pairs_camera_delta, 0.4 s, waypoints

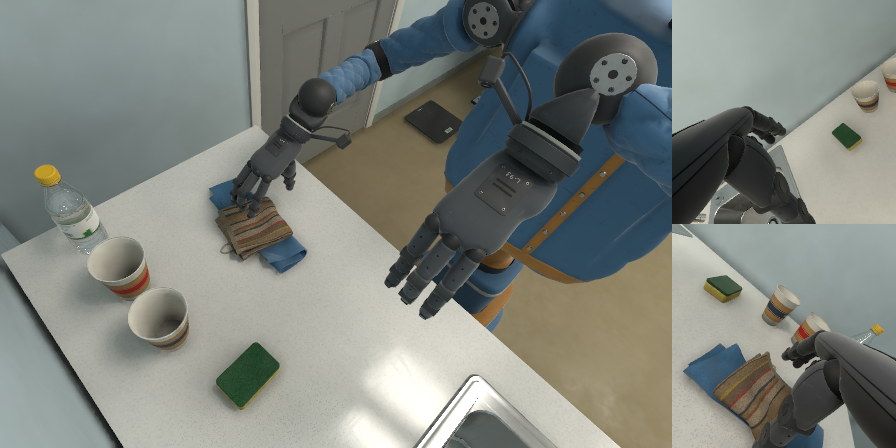R -138 -57 833, -25 64 72, -64 45 -62, 96, tips 17 -13 122, 29 105 124, 6 107 125, -18 107 121. L 111 34 449, -13 56 82, 71 -53 48, 96, tips 17 13 122, 29 -106 123, 6 -107 125, -18 -107 121. Camera 758, 13 -56 -82

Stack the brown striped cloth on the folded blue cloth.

R: position x=+28 y=-51 z=-43 rotation rx=+0.1 ry=+0.1 rz=-0.1 thumb thumb_x=+0 thumb_y=+0 thumb_z=+0 index index_x=+0 index_y=+2 index_z=+0 middle middle_x=+0 middle_y=+0 middle_z=+0 ring ring_x=+0 ring_y=+0 ring_z=-1 | L: position x=+0 y=+0 z=+0 rotation rx=+0.0 ry=-0.1 rz=+0.1
